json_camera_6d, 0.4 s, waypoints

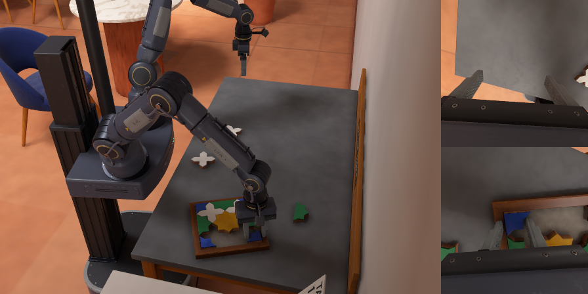R 102 254 1323, 3 79 61, -99 11 -9, 41. L 97 -340 1879, 4 79 61, -4 62 -79, 110. Base. Camera 1044, -3 -79 -61
{"right": {"position": [0.102, 0.254, 1.323], "rotation": [0.144, 0.600, -0.787, -0.989, 0.113, -0.094], "gripper": 0.041}, "left": {"position": [0.097, -0.340, 1.879], "rotation": [0.999, -0.003, -0.053, -0.040, 0.616, -0.787], "gripper": 0.110}, "base": [0.000, 0.000, 0.000]}

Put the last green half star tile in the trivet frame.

{"right": {"position": [0.105, 0.225, 1.303], "rotation": [0.187, 0.596, -0.781, -0.982, 0.137, -0.130], "gripper": 0.080}, "left": {"position": [0.097, -0.340, 1.879], "rotation": [0.999, -0.003, -0.053, -0.040, 0.616, -0.787], "gripper": 0.109}, "base": [0.000, 0.000, 0.000]}
